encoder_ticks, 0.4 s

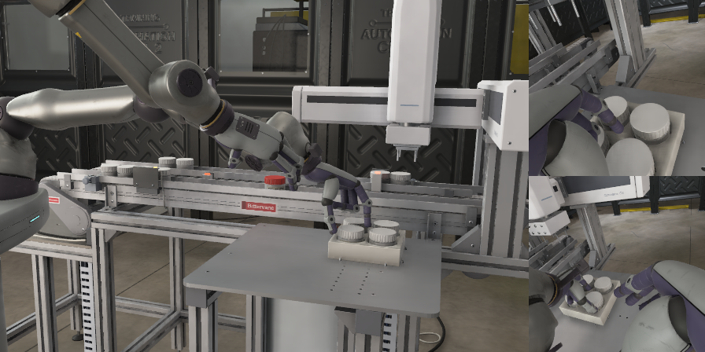R joints -14 42 101 -38 -6 72, 650 -16 212, 4 70 -71, 99 -14 -8, 106, tips 16 -12 136, 28 115 137, 5 116 138, -18 116 134. L joints -9 79 43 -64 32 91, 828 118 68, 21 -26 -94, -83 -55 -3, 38, tips 16 -8 137, 26 -93 138, 6 -33 85, -11 -28 77. Camera 723 -1013 378, -7 98 -18, 100 7 1
1885,2528,3199,1612,1974,2868,106,16,-12,136,28,115,137,5,116,138,-18,116,134,1940,2952,2534,1314,2410,3081,38,16,-8,137,26,-93,138,6,-33,85,-11,-28,77

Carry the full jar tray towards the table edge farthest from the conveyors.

1890,2592,3189,1662,1847,2976,106,16,-12,136,28,115,137,6,116,138,-18,116,134,1959,2917,2539,1317,2435,3102,47,16,-3,137,27,-98,138,5,-36,98,-11,-31,87
